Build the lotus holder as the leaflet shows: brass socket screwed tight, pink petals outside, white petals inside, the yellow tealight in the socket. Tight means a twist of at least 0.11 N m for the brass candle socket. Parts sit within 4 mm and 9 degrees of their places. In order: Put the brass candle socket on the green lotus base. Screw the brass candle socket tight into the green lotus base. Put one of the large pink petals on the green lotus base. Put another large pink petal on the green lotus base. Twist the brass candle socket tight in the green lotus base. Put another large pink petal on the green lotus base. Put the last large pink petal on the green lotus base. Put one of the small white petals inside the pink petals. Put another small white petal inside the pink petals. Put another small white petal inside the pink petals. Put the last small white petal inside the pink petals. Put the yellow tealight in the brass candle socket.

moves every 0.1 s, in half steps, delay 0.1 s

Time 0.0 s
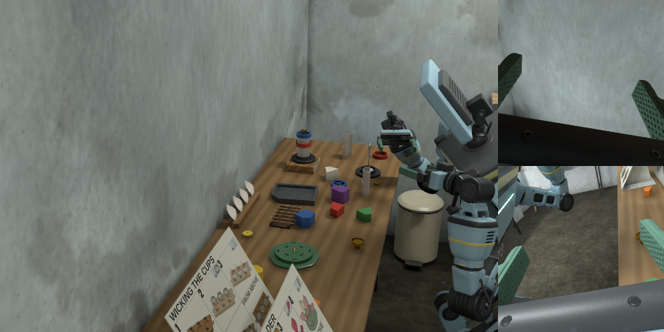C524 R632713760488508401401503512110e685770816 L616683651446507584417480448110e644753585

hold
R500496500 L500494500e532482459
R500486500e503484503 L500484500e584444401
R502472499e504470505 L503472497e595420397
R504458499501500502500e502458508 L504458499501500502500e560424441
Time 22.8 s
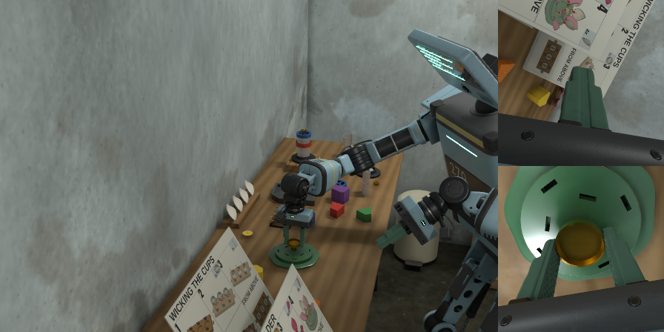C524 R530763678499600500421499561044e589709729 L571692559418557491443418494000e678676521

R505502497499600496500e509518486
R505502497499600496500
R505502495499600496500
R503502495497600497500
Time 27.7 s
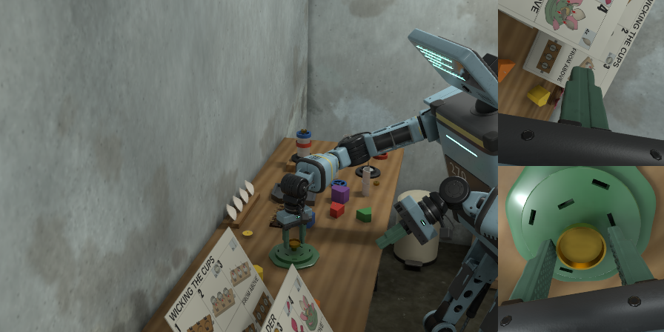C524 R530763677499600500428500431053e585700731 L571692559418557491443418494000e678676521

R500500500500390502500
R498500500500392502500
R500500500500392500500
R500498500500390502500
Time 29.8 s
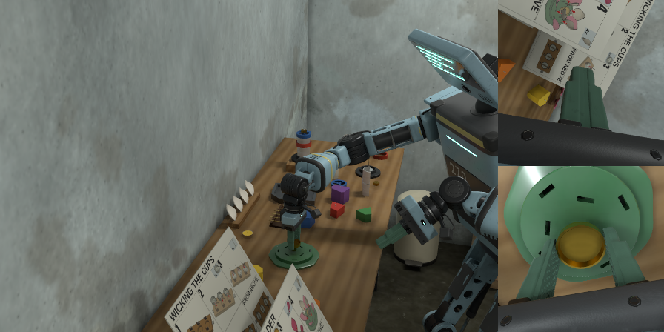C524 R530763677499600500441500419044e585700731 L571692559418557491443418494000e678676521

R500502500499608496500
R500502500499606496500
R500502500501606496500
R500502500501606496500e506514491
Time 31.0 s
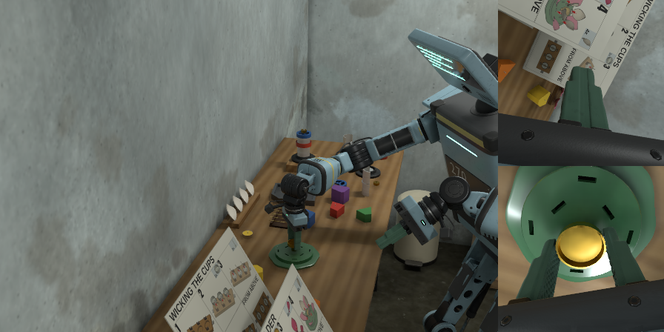C524 R530763677499600501489499599044e588707728 L571692559418557491443418494000e678676521

R500502500498606498500
R500502500498606498500
R500502500498606498500
R500502502498606498500
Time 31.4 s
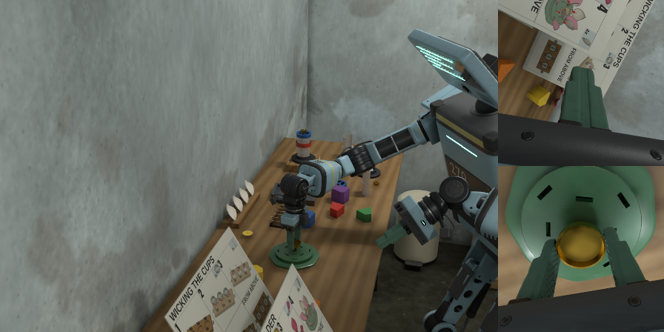C524 R530763677500600500564500577044e589709727 L571692559418557491443418494000e678676521

R500502502500606498500
R500502502500606498500e511518488
R500502502500606498500
R500504502501604496515
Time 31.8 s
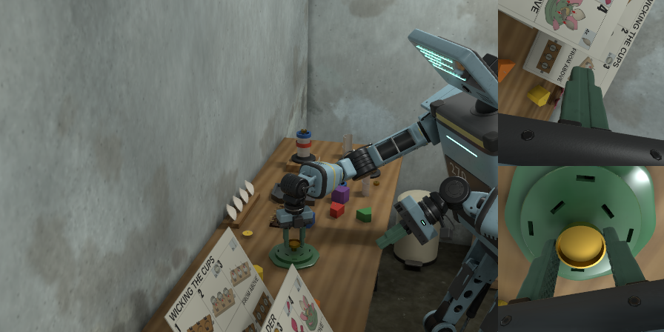C524 R530763677499600499600501498044e591713725 L571692559418557491443418494000e678676521

R502504502501572496509
R500500498500526498500
R500498498500468500500
R500498500500422502500
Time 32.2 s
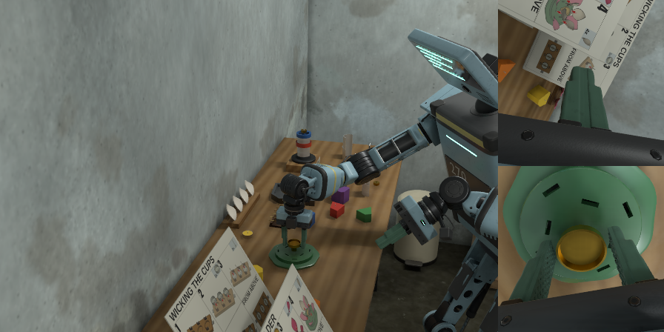C524 R530763677500600500595500470053e592713724 L571692559418557491443418494000e678676521

R500500502500400502500
R500500500500394502500
R500500500500394502500
R500498498500394502500
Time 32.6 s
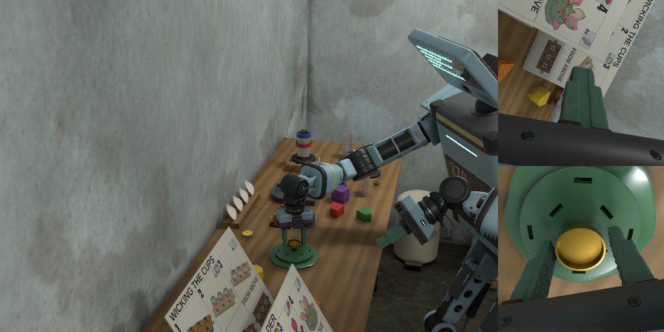C524 R530763677500600500586501551053e590710727 L571692559418557491443418494000e678676521

R500500498500394502500
R498500500500394502500
R500500502500392502500
R500500500500392502500
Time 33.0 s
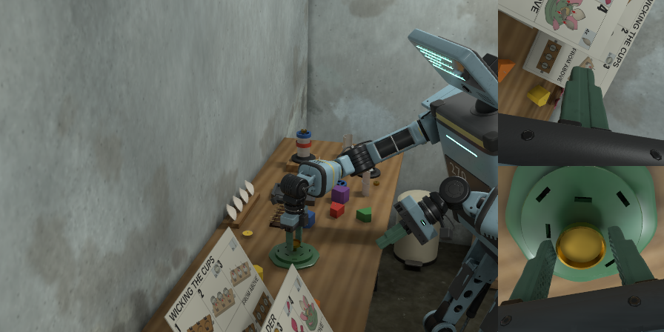C524 R530763677500600500532500595053e588707728 L571692559418557491443418494000e678676521

R500498500500394502500
R500498500500394502500e498494502
R500500500500394502500
R500500500500394502500
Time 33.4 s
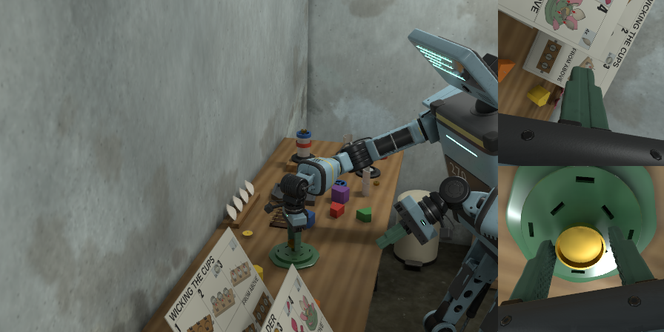C524 R530763677500600500454500589053e588705729 L571692559418557491443418494000e678676521

R500500500500394502500
R500500500500394502500
R500500500500394502500
R500498500500396502500
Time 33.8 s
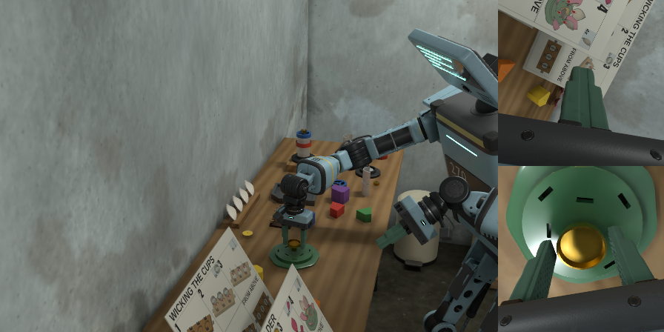C524 R530763677500600500404500529053e586702730 L571692559418557491443418494000e678676521

R500500500500430500500
R500500500500472500500
hold
hold
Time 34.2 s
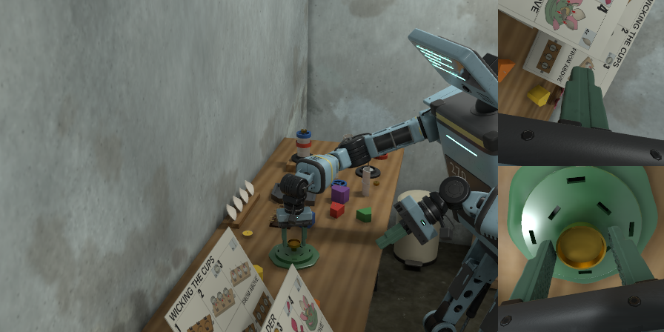C524 R530763677500600500401500488053e586701731 L571692559418557491443418494000e678676521

R500500500500456500500
R500500500500412502500
R498500500500396502500
R500500500500394502500
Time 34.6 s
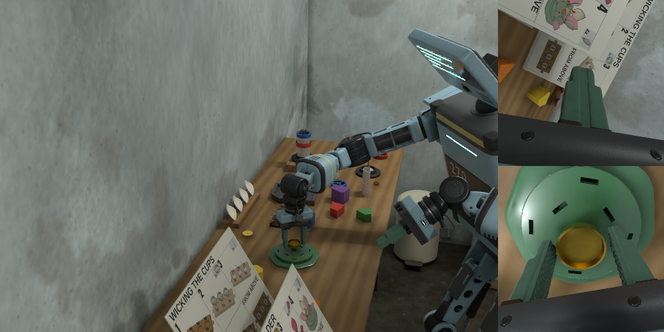C524 R530763677499600500414499448053e585700731 L571692559418557491443418494000e678676521

R500500498500394502500
R500500500500394502500
R500500500500394502500
R500500500500394502500
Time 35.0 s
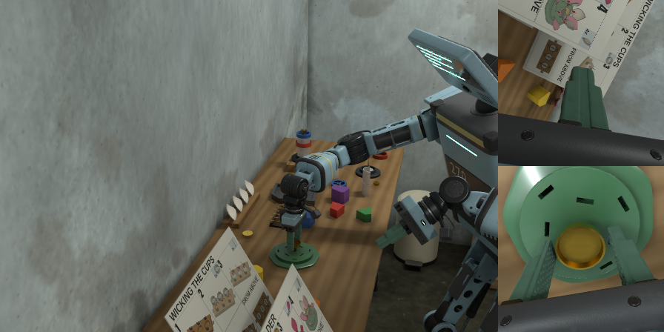C524 R530763677499600500477500403053e585698731 L571692559418557491443418494000e678676521

R500500500500394502500
R500498500500400502500
R500500500502438502500
R500500500500478500500
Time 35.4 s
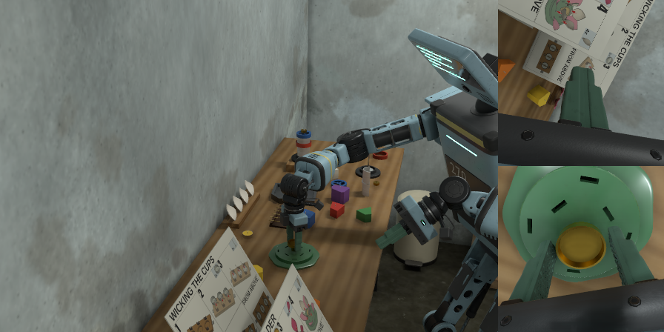C524 R530763677499600499549500413053e584696732 L571692559418557491443418494000e678676521

hold
R500500500500500500460
R500500500500500500460
R500500500500502500460
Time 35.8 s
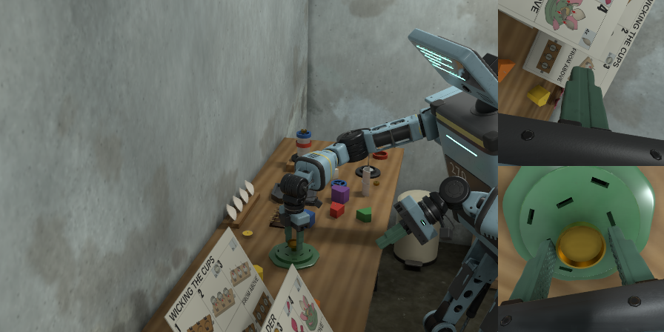C524 R530763677499600500553500415044e584696732 L571692559418557491443418494000e678676521

R500500500500502500490
R500500500500508500490
R500500500500544498490
R500500500500584498500
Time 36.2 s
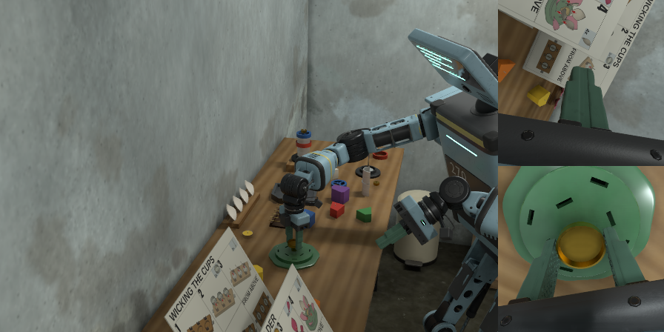C524 R530763677499600500547500411044e584696732 L571692559418557491443418494000e678676521

R500500500500602498500e502514498
R500500500500606498500
R500500500500606498500
R500500500500606498500
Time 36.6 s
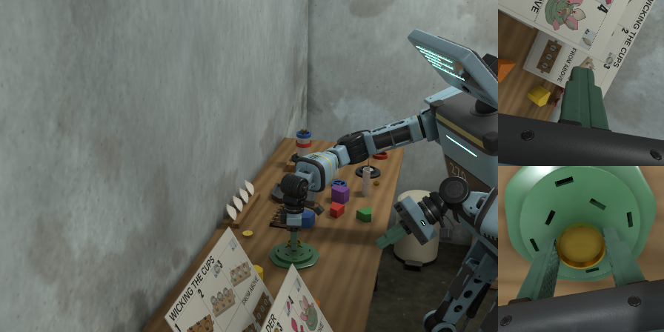C524 R530763677499600500473500404044e585699732 L571692559418557491443418494000e678676521

R500500500501606496500
R500500500501606496500
R500500500500606498500
R500500500500608498500
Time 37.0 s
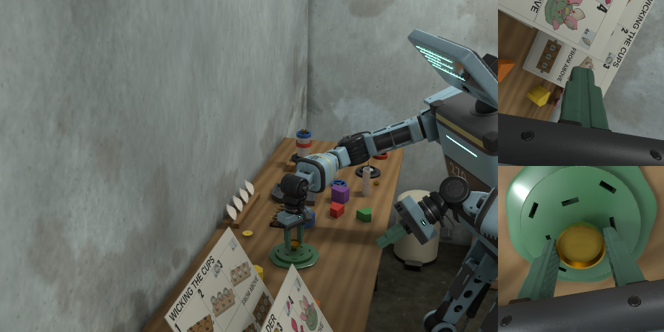C524 R530763677499600500408499461044e586700731 L571692559418557491443418494000e678676521

R500500500501606496500e506514493
R500500500499606496500
R500500500499606496500
R500500500500606498500
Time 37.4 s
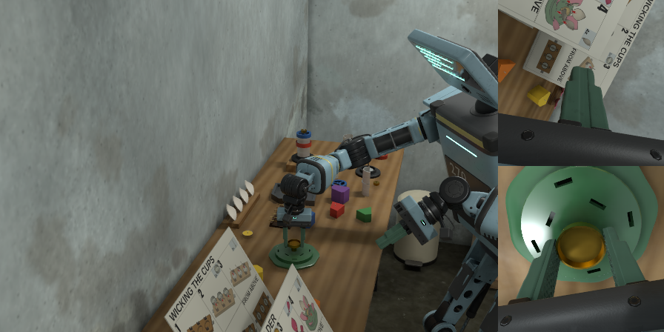C524 R530763677499600500405499530044e586703730 L571692559418557491443418494000e678676521

R500500500501608496500
R500500500499606496500
R500500500498606498500
R500500500498606498500
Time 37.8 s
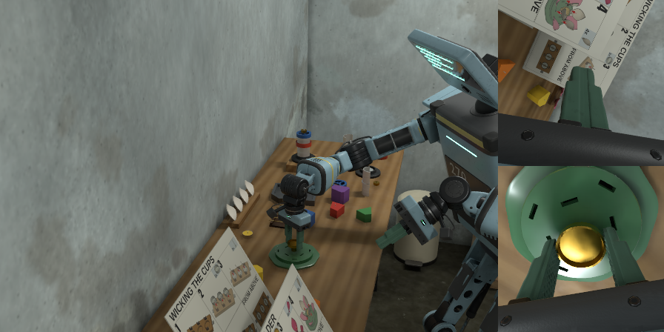C524 R530763677499600501455499589044e587705729 L571692559418557491443418494000e678676520

R500502500497606497500e510518492
R500502500497606497500
R500502500498606498500
R500502500498606500500
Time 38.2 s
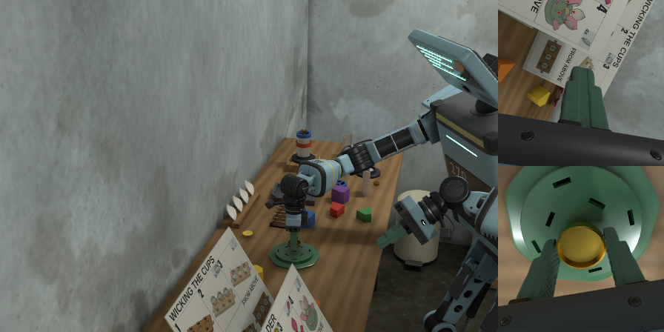C524 R530763677500600500542500591044e589708727 L571692559418557491443418494000e678676521

R500502500500606500500
R500502502500606498500
R500502502498606498500
R500502502500606498500
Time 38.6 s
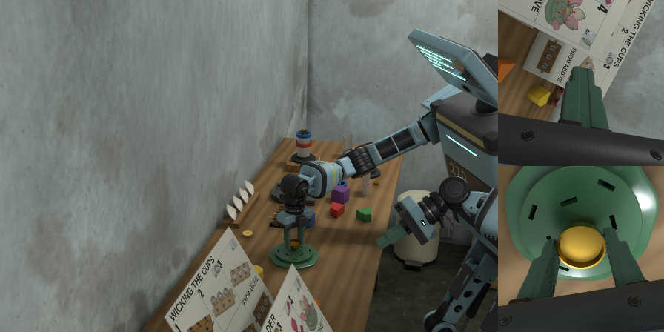C524 R530763677499600499590501543044e590711726 L571692559418557491443418494000e678676521

R500502502501606496500e509518486
R502502502501600496514
R502502502500562498509
R502502502500522498500
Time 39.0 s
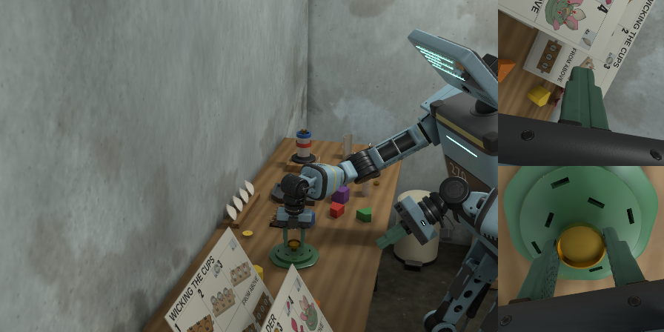C524 R530764677499600500595501470051e592714724 L571692559418557491443418494000e678676521

hold
R500500498500492500500
R500500498500454500500
R498498500500414502500
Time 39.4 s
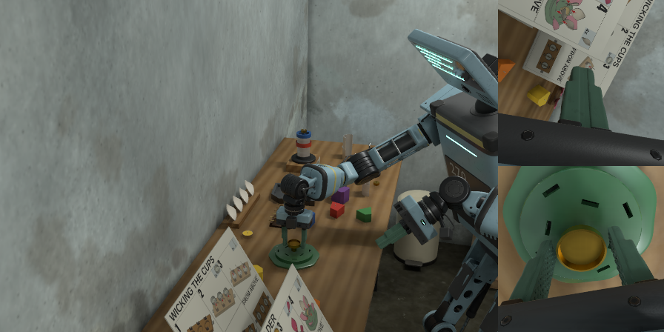C524 R530764677500600500598500480053e592713724 L571692559418557491443418494000e678676521

R498498500500394502500
R500500500500392502500
R500500500500392502500
R500498498500392502500
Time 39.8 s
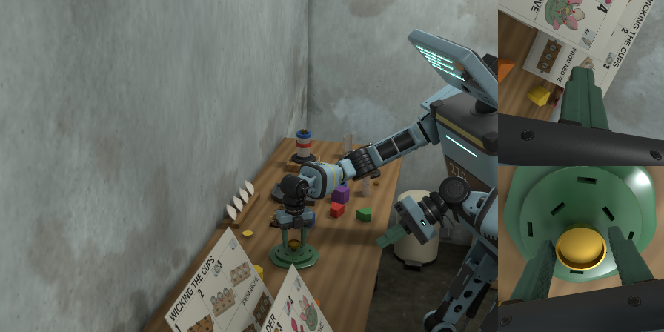C524 R530764677499600500588501548053e590710727 L571692559418557491443418494000e678676521

R500498500500392502500
R500500502500392502500
R500500500500392500500
R500498498500392502500
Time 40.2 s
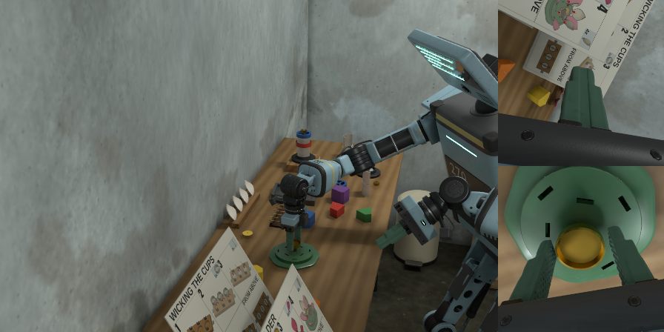C524 R530764677500600500525500597053e588707728 L571692559418557491443418494000e678676520

R500500500500392502500
R500502500500392502500
R500498500500392502500
R500500500500392502500
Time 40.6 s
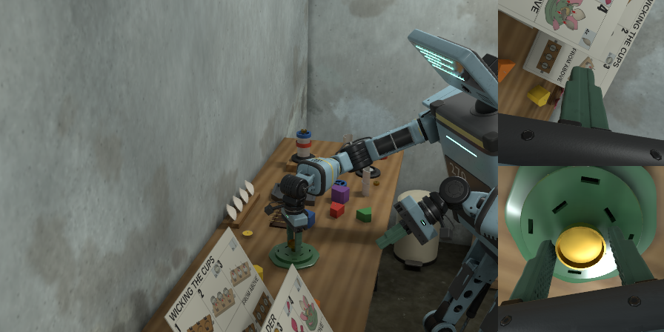C524 R530764677500600500447500585053e587704730 L571692559418557491443418494000e678676521

R500500500500392502500
R500498500500392502500e498494500
R500498500500390502500
R500500500500390500500
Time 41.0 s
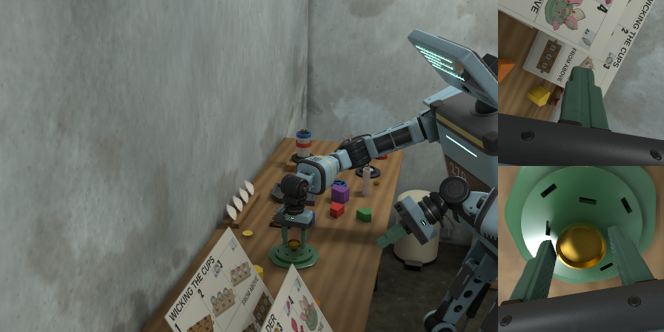C524 R530763677499600500402499520053e586702730 L571692559418557491443418494000e678676521

R500502500500392500500
R498500500500392502500
R500500500500392502500
R500500500500392502500
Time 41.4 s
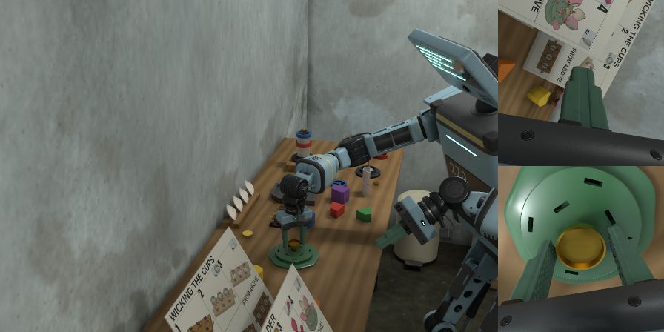C524 R530764677500600500425500434053e585700731 L571692559418557491443418494000e678676521

R500498500500392502500
R500498500500392502500
R500500500500392502500
R500500500500400502500
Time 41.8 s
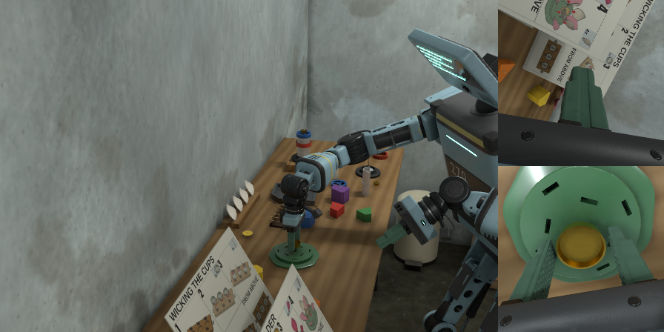C524 R530764677499600500487500401053e585698731 L571692559418557491443418494000e678676521

R500500500500436500500
hold
hold
R500500500500500500460
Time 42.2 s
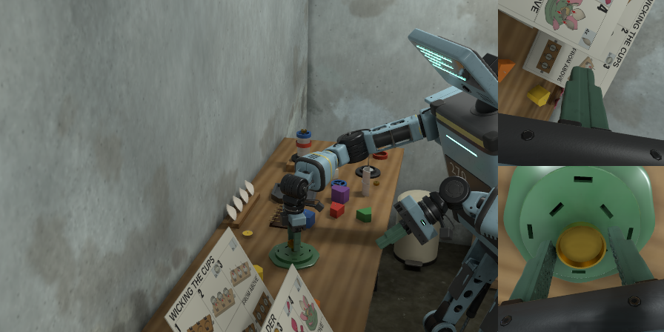C524 R530764677500600500525500403053e584697731 L571692559418557491443418494000e678676521

R500500500500500500460
R500500500500500500460
R500500500500502500490
R500500500500502500490
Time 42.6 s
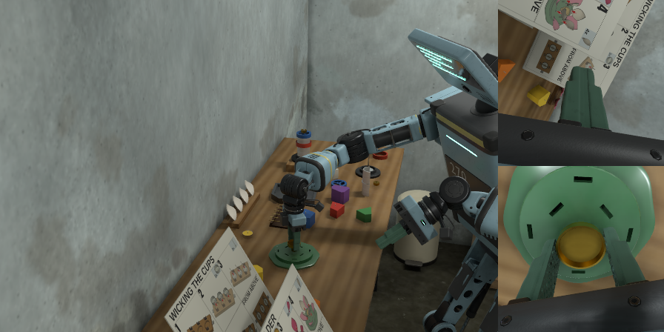C524 R530764677500600500524500403044e584697731 L571692559418557491443418494000e678676521

R500500500500500500490
hold
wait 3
R500500500500544500500
R500500500500590498500
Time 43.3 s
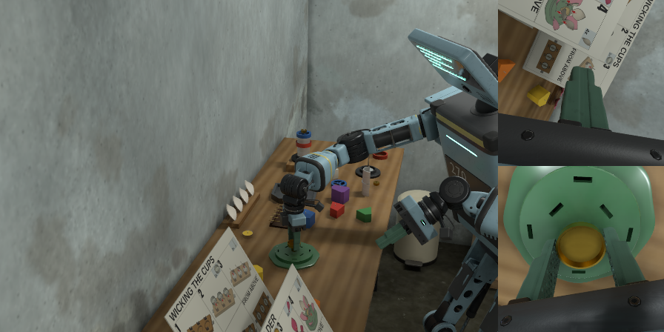C524 R530764677500600500521500402044e585697731 L571692559418557491443418494000e678676521

R500500500500608498500
R500500500500608498500e505514497
R500500500500608498500
R500500500501608496500
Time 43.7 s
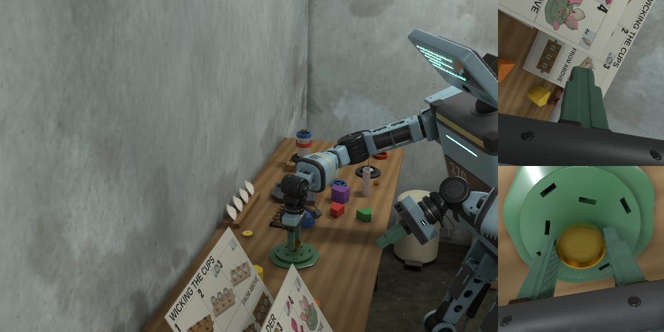C524 R530764677499600500444499417044e585700731 L571692559418557491443418494000e678676521

R500500500501608496500
R500500500501608496500
R500500500501610496500
R500502500501608496500
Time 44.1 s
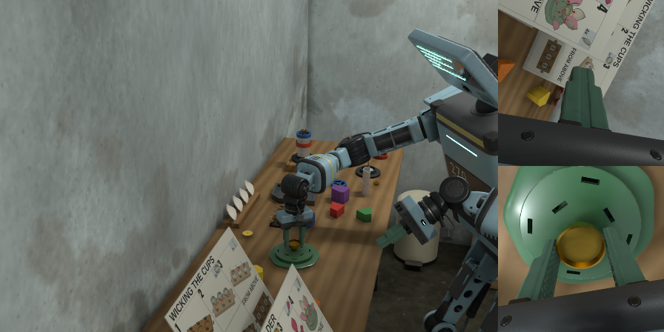C524 R530764677499600500401499483044e586701731 L571692559418557491443418494000e678676521

R500502500499608496500
R500502500499608496500
R500502500499610496500e506516491
R500502500497608495500
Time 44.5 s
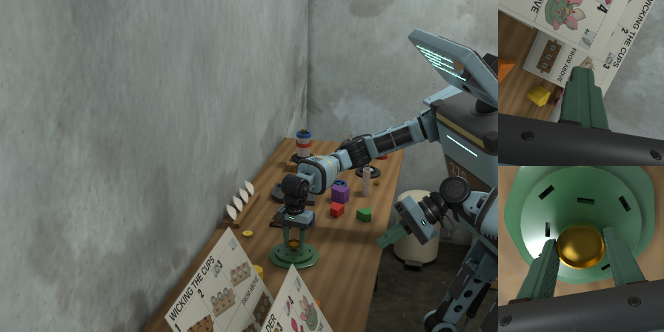C524 R530764677498600501420498560044e587704730 L571692559418557491443418494000e678676521

R500502500497608495500
R500500500497610495500
R500500500498610498500
R500502500498604498500
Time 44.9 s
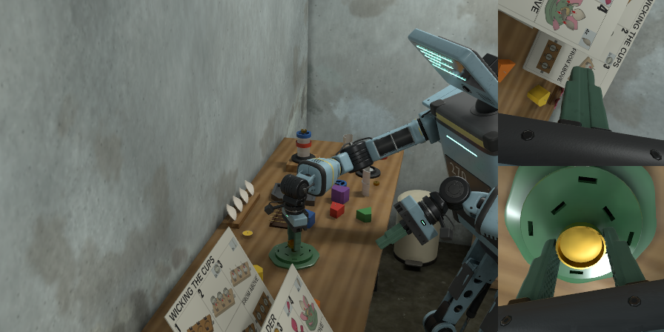C524 R530764677500600501490499599044e588706728 L571692559418557491443418494000e678676521

R500502500498578498500
R500502500498550500500
R500502500498538500500
R500502500498536500500
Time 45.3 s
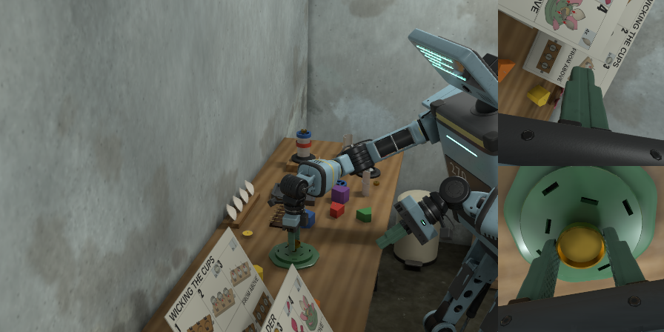C524 R530764677500600500541500591044e588707728 L571692559418557491443418494000e678676521

R500502500498536500500e505512497
R500502500498540500500
R500502500500564500500
R500502502500592498500
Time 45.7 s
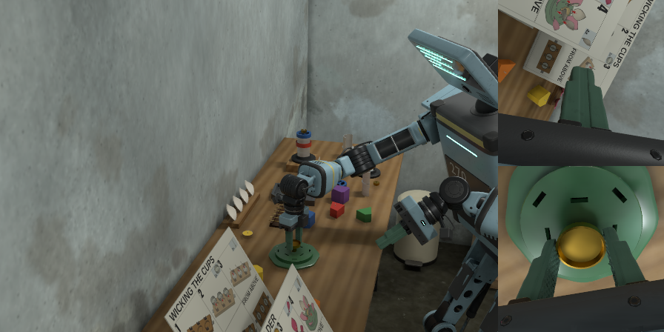C524 R530764677500600500567500574044e589709727 L571692559418557491443418494000e678676521

R500502502500606498500
R500500500500496500500
hold
hold
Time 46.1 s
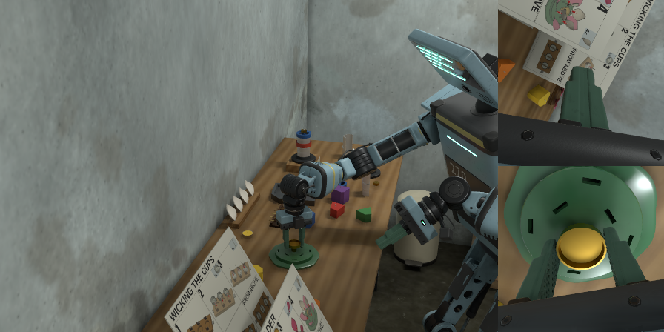C524 R530764677500600500585500553044e590710727 L571692559418557491443418494000e678676521

hold
hold
R500500498500512500500
R500500498500528500500
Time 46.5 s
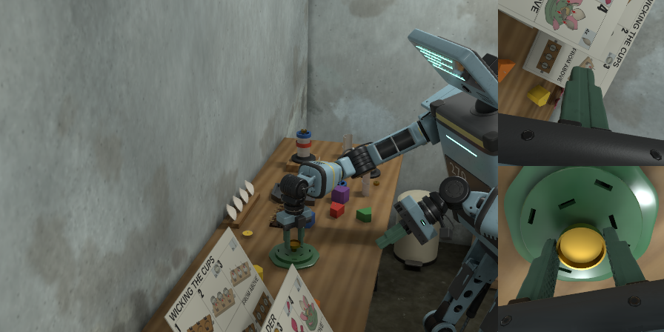C524 R530764677500600500586500551044e590710727 L571692559418557491443418494000e678676521

R500500498500534500500
R500500498500534500500
R500500498500522500500
hold
